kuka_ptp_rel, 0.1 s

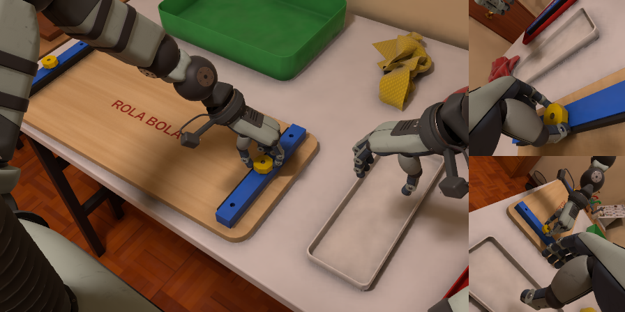R joints 140 28 27 97 0 -49 -86, 488 -121 923, 0 0 -100, -2 100 0, 53, tips 12 6 104, 18 72 105, 3 72 105, -10 72 102. L joints 136 14 10 110 -18 -10 -62, 489 96 820, 2 -2 -100, -45 89 -2, 20, tips 16 -18 105, 12 -62 105, 5 -38 53, -9 -36 47. Torso joints 603. Base. Camera 39 -258 1485, 49 45 -75, 61 -79 -8

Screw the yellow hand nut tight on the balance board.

R: GRIP(52.8)
L: GRIP(25.0)
L: SET_thumb({thumb_x -1.1, thumb_y 3.3, thumb_z 0.0})
L: SET_index({index_x 0.0, index_y -3.1, index_z 0.1})
L: SET_middle({middle_x 0.0, middle_y 1.0, middle_z 2.1})
L: SET_ring({ring_x 0.0, ring_y 1.1, ring_z 2.0})
